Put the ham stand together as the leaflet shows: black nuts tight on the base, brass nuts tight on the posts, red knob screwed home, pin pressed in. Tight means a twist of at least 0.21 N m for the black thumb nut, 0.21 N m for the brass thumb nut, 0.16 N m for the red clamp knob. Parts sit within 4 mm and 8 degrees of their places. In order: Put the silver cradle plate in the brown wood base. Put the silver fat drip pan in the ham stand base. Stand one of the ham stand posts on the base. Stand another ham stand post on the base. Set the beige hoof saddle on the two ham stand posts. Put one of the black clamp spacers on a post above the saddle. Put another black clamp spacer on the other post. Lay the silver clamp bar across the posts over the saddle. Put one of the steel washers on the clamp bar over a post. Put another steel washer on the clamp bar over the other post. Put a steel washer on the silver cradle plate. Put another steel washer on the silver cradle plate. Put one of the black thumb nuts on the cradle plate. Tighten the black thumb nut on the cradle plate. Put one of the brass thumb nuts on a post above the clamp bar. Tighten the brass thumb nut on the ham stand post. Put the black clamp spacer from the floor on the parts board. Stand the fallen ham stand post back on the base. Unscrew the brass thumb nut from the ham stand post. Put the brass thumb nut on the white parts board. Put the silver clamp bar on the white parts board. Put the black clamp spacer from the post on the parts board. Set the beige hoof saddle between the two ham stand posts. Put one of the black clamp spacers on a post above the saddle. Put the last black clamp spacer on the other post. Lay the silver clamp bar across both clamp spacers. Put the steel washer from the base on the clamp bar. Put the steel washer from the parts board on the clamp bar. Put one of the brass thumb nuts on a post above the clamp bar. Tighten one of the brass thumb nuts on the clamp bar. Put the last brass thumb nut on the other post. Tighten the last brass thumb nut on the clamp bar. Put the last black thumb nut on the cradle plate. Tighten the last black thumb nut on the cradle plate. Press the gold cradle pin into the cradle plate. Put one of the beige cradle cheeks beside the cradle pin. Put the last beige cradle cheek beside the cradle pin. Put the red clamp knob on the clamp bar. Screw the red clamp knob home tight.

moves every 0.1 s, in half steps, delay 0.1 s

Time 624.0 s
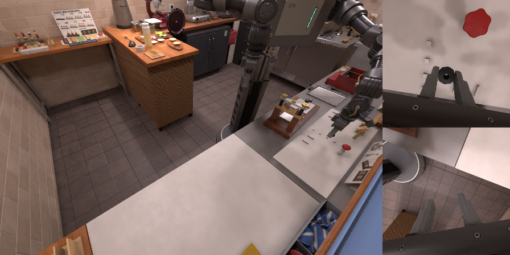C546 R568604427500600500465500406042e515521453 L693665397500600500417500444026e720564441

hold
hold
L498498514500490500500
L496498531500478500500
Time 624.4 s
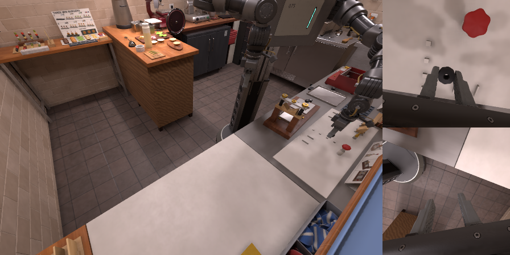C546 R567604426500600500465500406042e515521453 L693666397501600500417501444026e720564441

L491498553500460500500
L487496568500448500500
L485494583502438501500
L485494589502432501500
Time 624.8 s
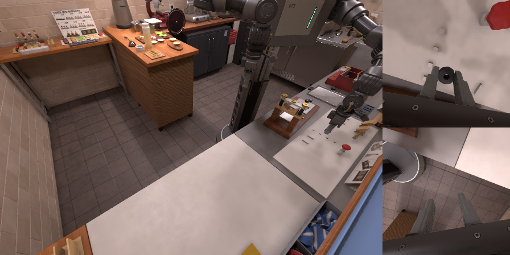C546 R567604426500600500465500406042e515521453 L691665405501600500433500426026e728565443

L484494591502430501500
L482496592500430500500
L482494590500432500500e525514513
L482496590502430501500e516498504
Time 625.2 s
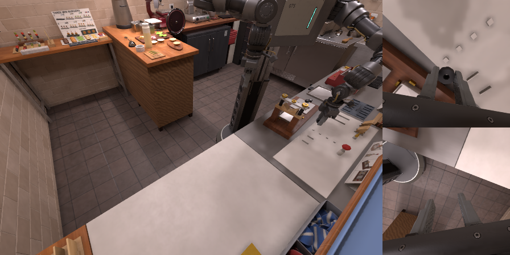C546 R567604427500600500465500406042e515521453 L688664422500600500472500404026e737570446

L482494590502430501500e505488498
L485494589502430501500e501494498
L484494591502430501500e495492496
L485496589502430501500e489498495
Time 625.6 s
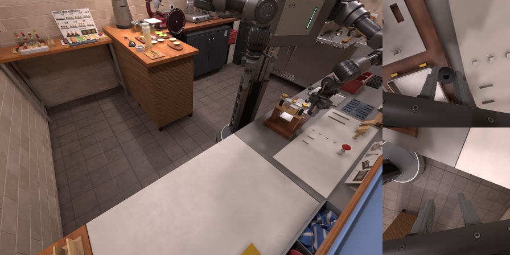C546 R567604426500600500465500406042e515521453 L685663440500600500519500402026e740569447

L484496586502434501500e477496493
L486500576500440500500e475500492
L491508555500458500500
L495518533502476501500
